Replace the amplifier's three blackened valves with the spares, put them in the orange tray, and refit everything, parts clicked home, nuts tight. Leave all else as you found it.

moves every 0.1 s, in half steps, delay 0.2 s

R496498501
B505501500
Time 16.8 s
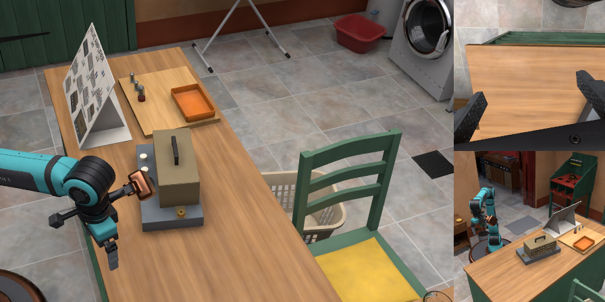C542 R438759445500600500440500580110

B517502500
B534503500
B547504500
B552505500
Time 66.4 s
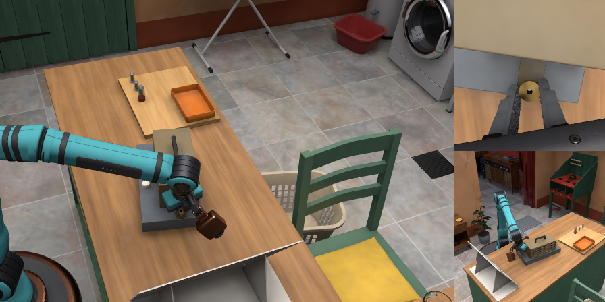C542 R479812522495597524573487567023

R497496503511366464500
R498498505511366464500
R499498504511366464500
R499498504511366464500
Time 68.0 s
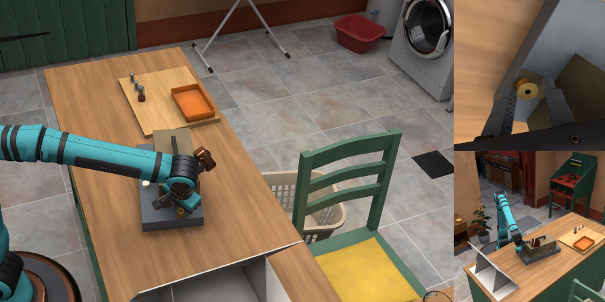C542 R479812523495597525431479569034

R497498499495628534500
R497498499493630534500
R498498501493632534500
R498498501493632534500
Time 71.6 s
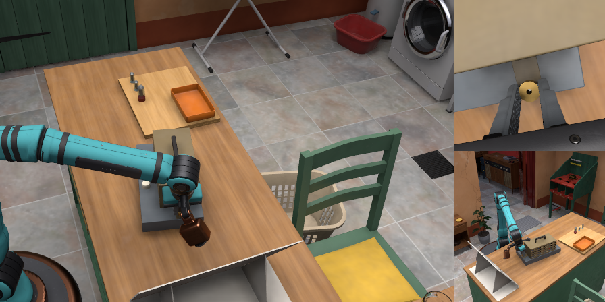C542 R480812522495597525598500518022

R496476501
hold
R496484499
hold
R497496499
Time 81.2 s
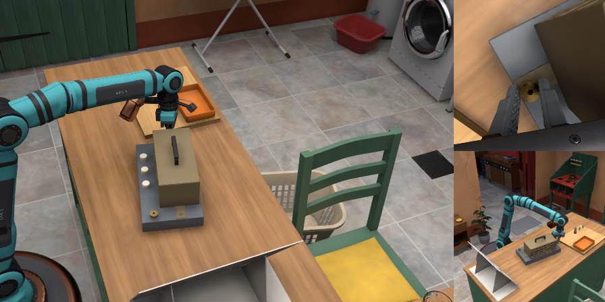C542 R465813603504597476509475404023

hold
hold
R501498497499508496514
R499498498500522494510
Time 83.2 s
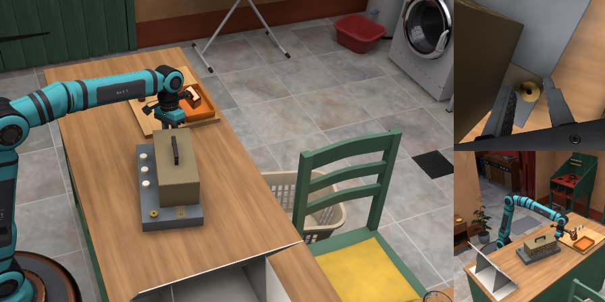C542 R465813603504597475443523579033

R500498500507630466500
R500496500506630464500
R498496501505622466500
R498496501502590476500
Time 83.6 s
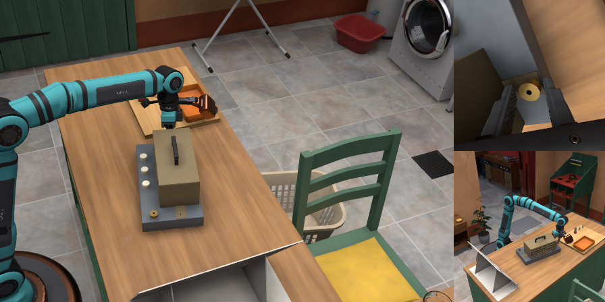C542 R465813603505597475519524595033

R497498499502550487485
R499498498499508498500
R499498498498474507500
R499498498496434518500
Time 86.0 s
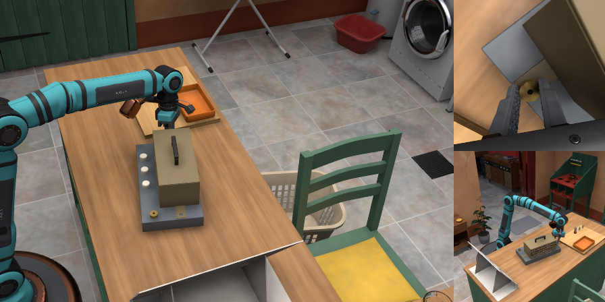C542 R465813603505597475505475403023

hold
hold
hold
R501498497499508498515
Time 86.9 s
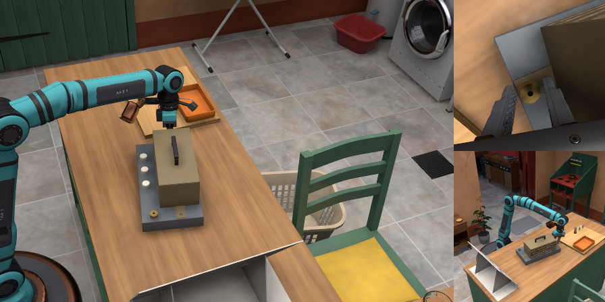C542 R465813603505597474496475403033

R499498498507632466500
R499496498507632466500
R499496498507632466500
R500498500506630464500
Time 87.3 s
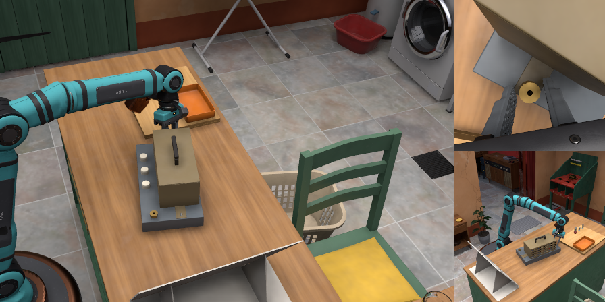C542 R465813603504596474420488441033

R498498501506630464500
R498500501506630464500
R498498501508630463500
R497498499508630463500
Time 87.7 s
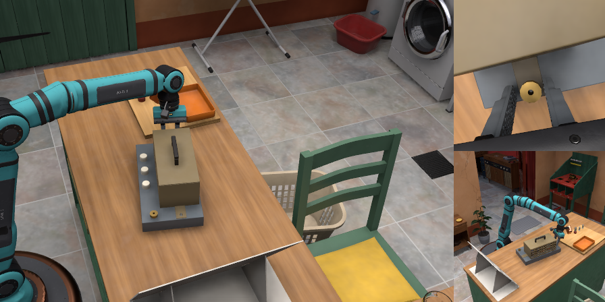C542 R465813603504596474400505504033

R497496499506632464500
R497498499506632464500
R498498501506632464500
R497498499506630464500
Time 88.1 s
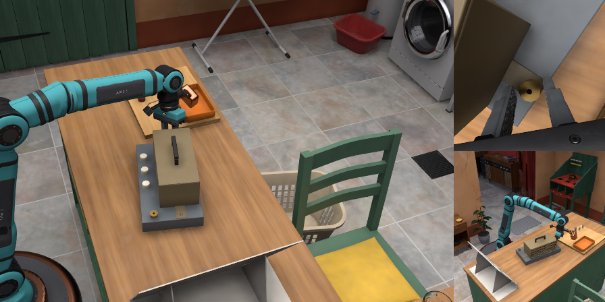C542 R465813603504597474435522573033

R497496499507630466500
R499498498507630466500
R499498498506622468500
R498498501502590476500
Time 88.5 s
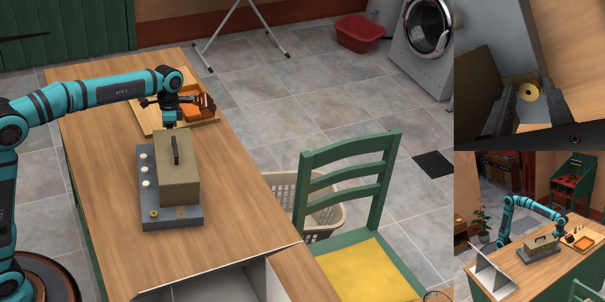C542 R465813603504597475510525596033

R498498501502550487485
R498498501499508498500
R499498498498474507500
R499498498496432518500
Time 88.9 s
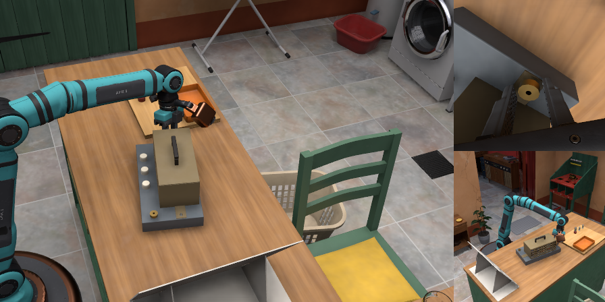C542 R465813603505597475557518580024

R501498497494398525494
R501498497494378532500
R501498497493370534500
R501498497493368534500
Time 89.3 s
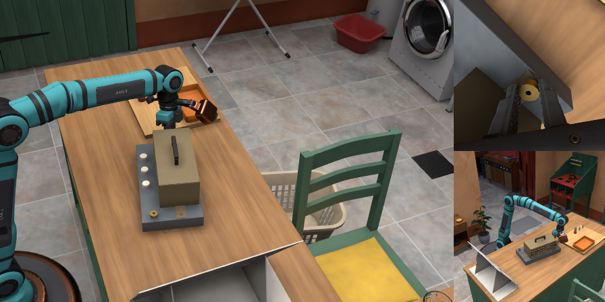C542 R465813603505597475509525596023

R499498498493368534500
R499496498495368535500
R499496498494368536500
R499496498494370536500
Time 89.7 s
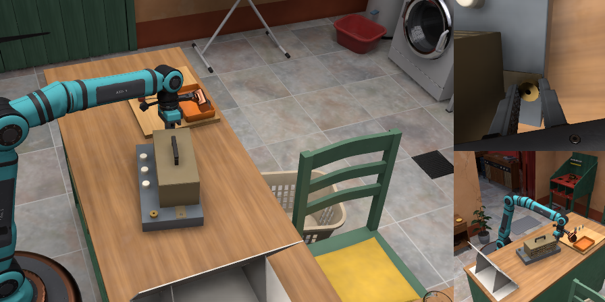C542 R465813603505596474435523572023

R499496498493370534500
R499496498495370535500
R501496497495368535500
R501496497494368536500
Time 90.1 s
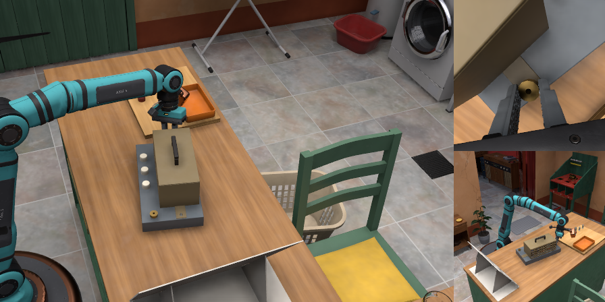C542 R465813603505596474401509514023

R501498497493368534500
R501496497491368535500
R501496497492368537500
R501496497492368537500
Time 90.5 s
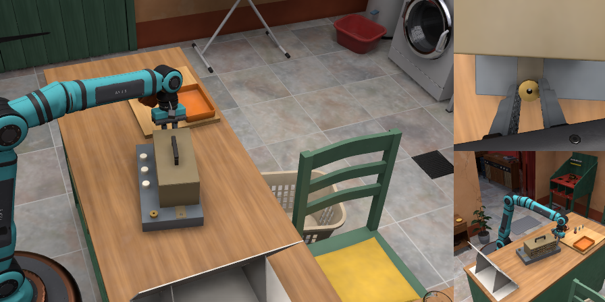C542 R465813603506597475427487433023

R501496497491370535500
R501496497492382530500
R501496497494420519500
R501496497495460510500
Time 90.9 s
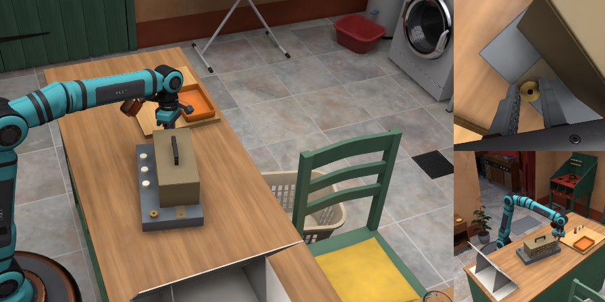C542 R465813603504597476497476403023

hold
hold
hold
R501496497499508496515
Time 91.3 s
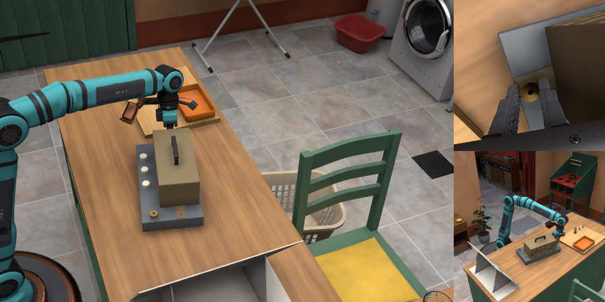C542 R465813603504597475516475405023

R501496497500522494510
R501498497503558484500
R500498500504592475500
R499498498506618468500
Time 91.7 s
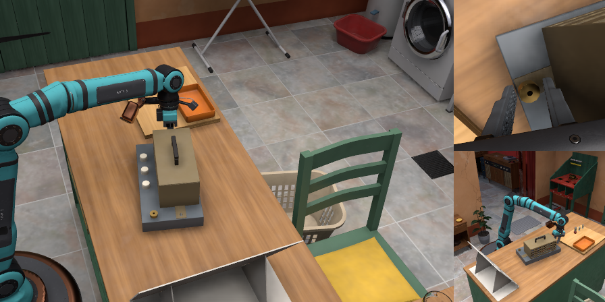C542 R466813603504597475503474403033

R497498499505628466500
R497498499507632466500
R497498499506632464500
R497498499506632464500
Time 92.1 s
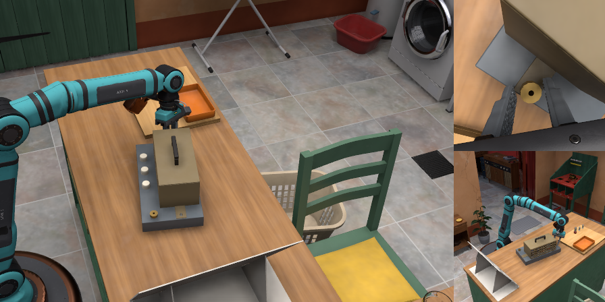C542 R466813603504597474427485433033

R497498499506630464500
R497496499508630463500
R497496499508630463500
R497496499507632466500
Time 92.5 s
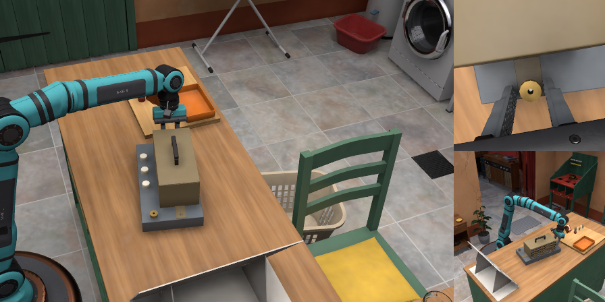C542 R465813603504596474400503495033

R499498498507632466500
R499498498507630466500
R497498499506630464500
R497496499506630464500
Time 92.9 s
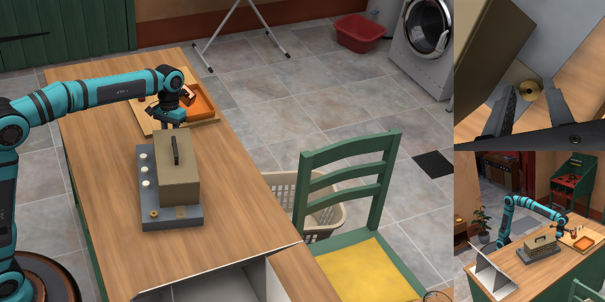C542 R466813603504597475428520566033

R497498499506632464500
R497498499505632465500
R497498499505630465500
R497498499505622466500
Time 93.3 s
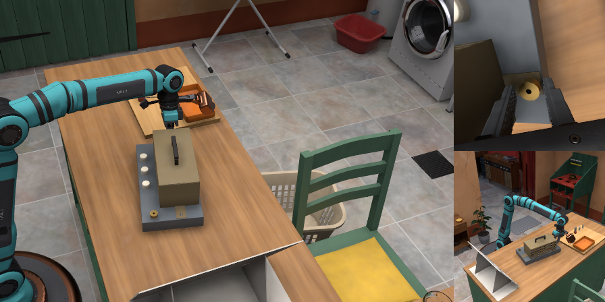C542 R465813603504597475500525597033

R497498499504590475500
R497498499502550487485
R499498498499508498500
R499498498498474507500
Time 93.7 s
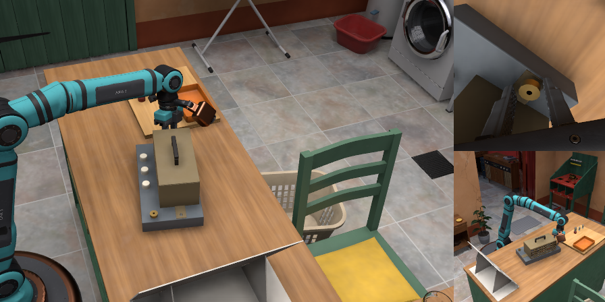C542 R465813603505597475557518580024

R499498498496432518500
R499498498495398527500
R499498498492376532494
R499498498493370534500
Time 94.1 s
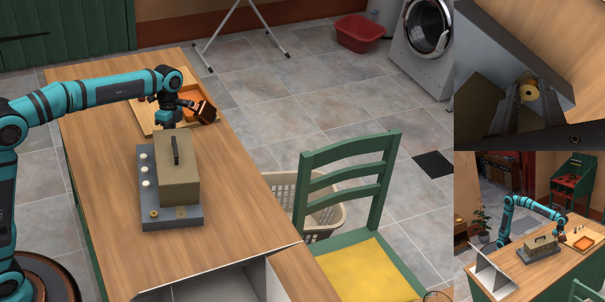C542 R465813603505597475529523593024

R499498498493368534500
R499498498494368536500
R499498498494368536500
R499498498494370536500
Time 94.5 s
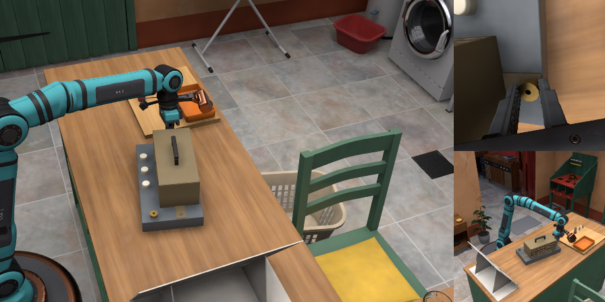C542 R465813603505596474451525583023

R499498498494370536500
R499496498495370535500
R501496497495370535500
R502496499495370535500
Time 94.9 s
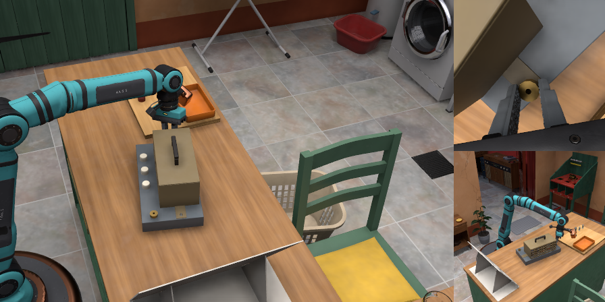C542 R465813603505596474403511523023

R502498499493368534500
R502498499493368534500
R501496497492368537500
R501496497492370537500
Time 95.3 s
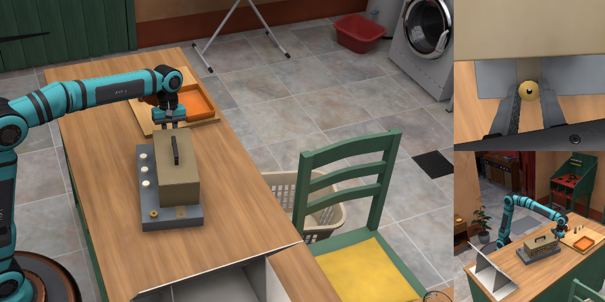C542 R465813603505597475415491448023

R502496499491370535500
R502496499491368535500
R500496500492380530500
R500496500495420521500
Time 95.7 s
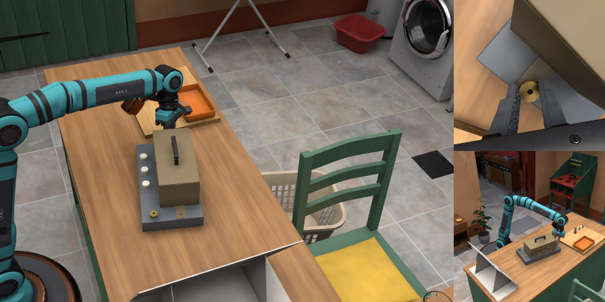C542 R465813603505597475479477405023

hold
hold
hold
hold
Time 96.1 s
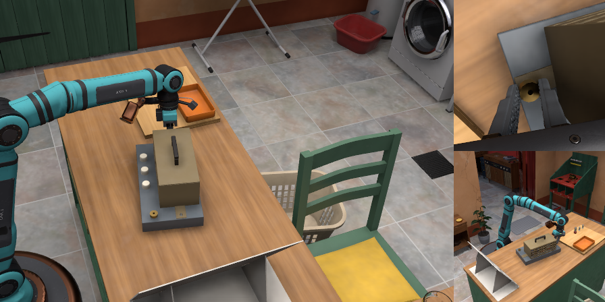C542 R465813603504597475515474405023

R500498500499508498515
R500498500500520494510
R499498498503556484500
R499496496504592475500
R499496496506620468500
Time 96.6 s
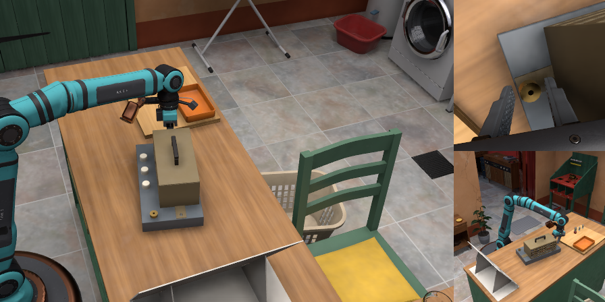C542 R465813603504597474508474404033

R499496498507630466500
R499498498507632466500
R499498498506630464500
R499498498506630464500
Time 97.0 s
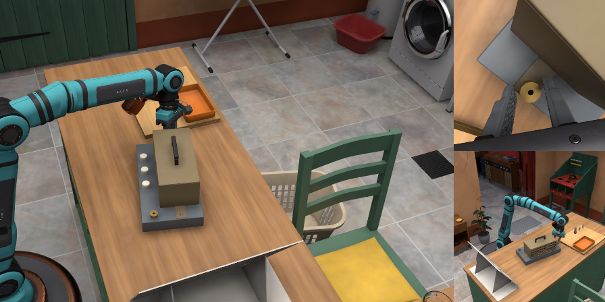C542 R465812603504597474434483427033

R497498499506630464500
R497498499509632465500
R497498499509632465500
R499498498506632464500
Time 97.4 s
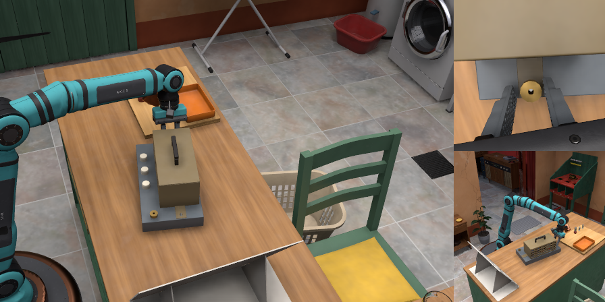C542 R465813603504596474401500485033

R499498498506630464500
R497498499506630464500
R497498499506630464500
R497496499506630464500
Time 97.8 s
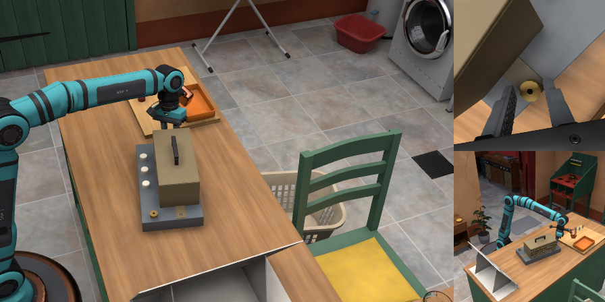C542 R466813603504597474428521566033

R499498498506630464500
R499498498506630464500
R499498498507632466500
R498498501506624468500
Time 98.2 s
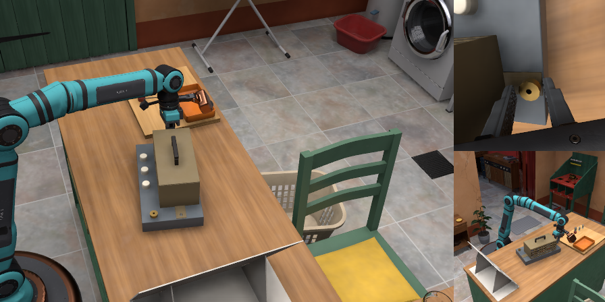C542 R465813603505597475499525597033

R498498501505590477500
R498498501502550487485
R498498501499508498500
R500498500498474507500
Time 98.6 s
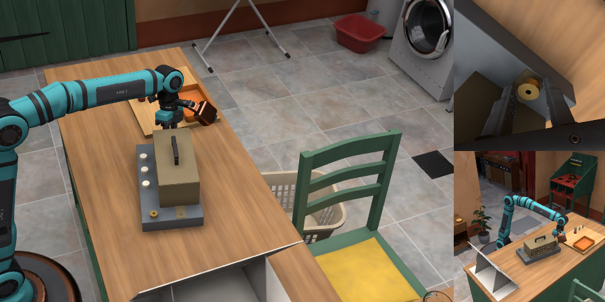C542 R465813603505597475554518582033

R500498500496432518500
R500498500494398525494
R500498500494376532500
R500498500493368534500
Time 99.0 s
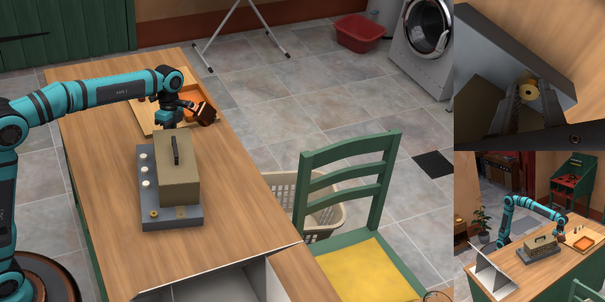C542 R465813603504597475537522590023

R499496498494368536500
R499496498494368536500
R499496498495368535500
R499496496495368534500
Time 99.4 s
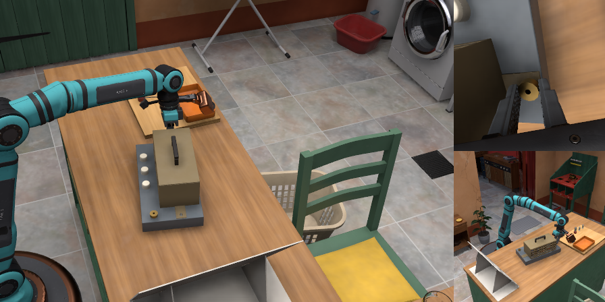C542 R465813603505596474460525588024

R501496496495368534500
R501496496493368534500
R501498496494368536500
R501498496493370534500
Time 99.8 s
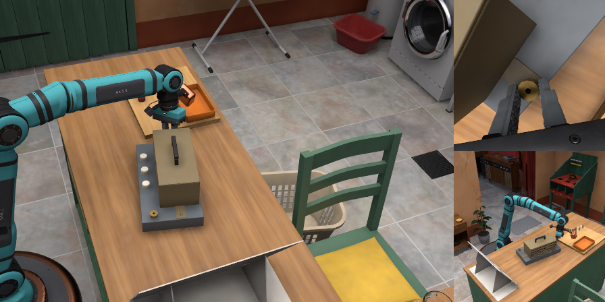C542 R465813603505597475406513532023

R502498495493370534500
R501496496493368534500
R501496496492368537500
R502496495492368537500
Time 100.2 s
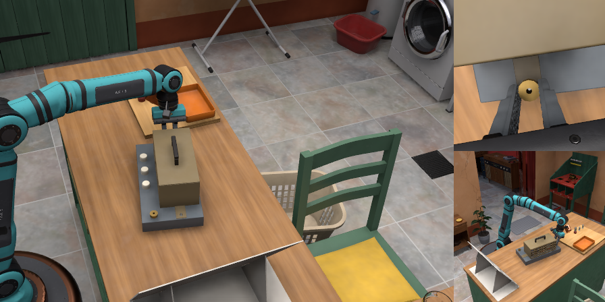C542 R465813603506597475415492448023

R503496497489368536500
R501496497491368535500
R501498497492382530500
R501498497494420519500
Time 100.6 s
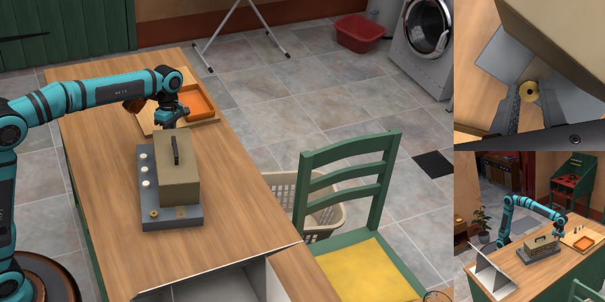C542 R465813603504597476469478407023

hold
hold
R501498497498498501500
hold
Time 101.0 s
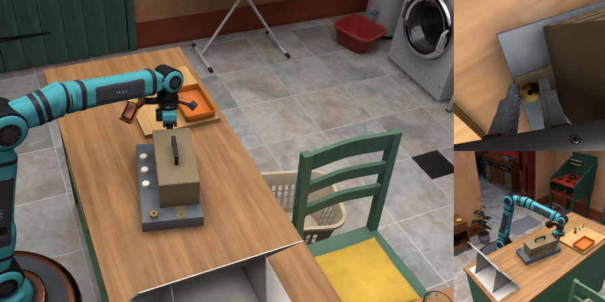C542 R465813603505597475514475404023

hold
R501498497499508496514
R501498497500520494510
R501498497501556485500
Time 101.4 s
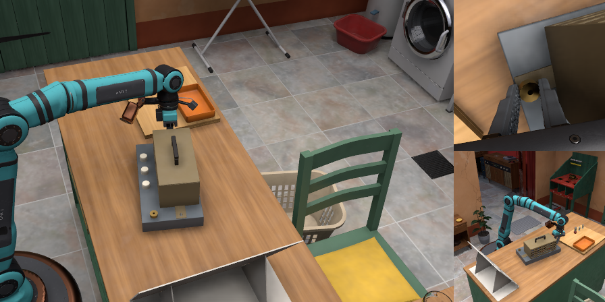C542 R465813603504597475515475404024

R499496498504592475500
R499496498506618468500
R497496499507628466500
R497496499507632466500
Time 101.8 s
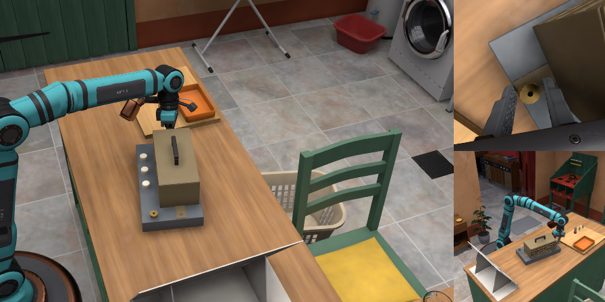C542 R466813603504596474478476406033

R497496499507632466500
R499498498506632464500
R499498498506630464500
R498498501506630464500
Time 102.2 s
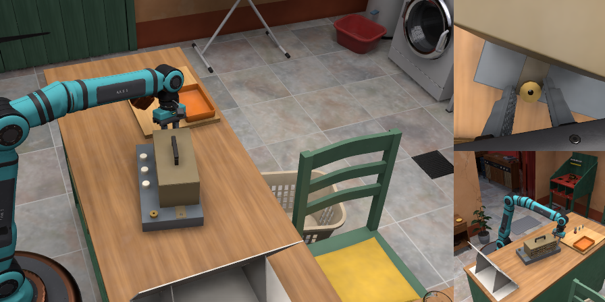C542 R465812603504596474415490449033

R498498501508630463500
R500498500508632463500
R500496500506632464500
R499496498507630466500
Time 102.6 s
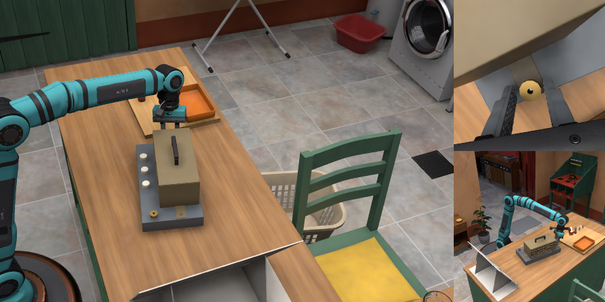C542 R466813603504597474406513533033

R499496498507630466500
R497498497506630464500
R497498499506632464500
R497500499505632465500
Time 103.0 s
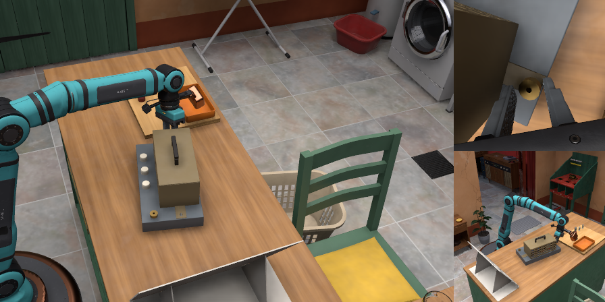C542 R466812603504597475460525588033

R497498499505630465500
R497498499505622466500
R497498499504590475500
R499498498502550487485
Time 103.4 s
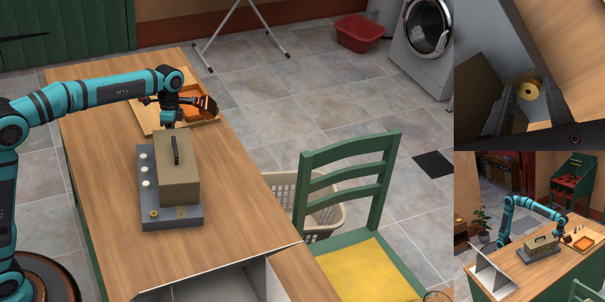C542 R465813603504597475529523593033

R499498498499508498500
R499498498498474507500
R499498498496432518500
R499498498495398527500
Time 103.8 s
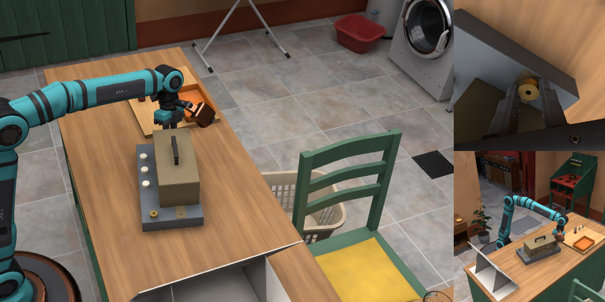C542 R465813603505597475556519581023

R500498500494376532494
R500496500493370534500
R500498500493370534500
R497498499494370536500
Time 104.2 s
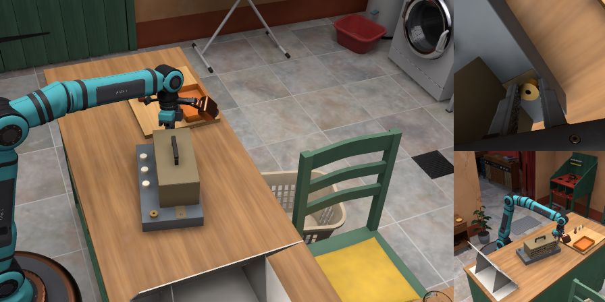C542 R465813603505597474489526596024

R497498499495368535500
R497498499495368535500
R499496498494368536500
R499496498494370536500
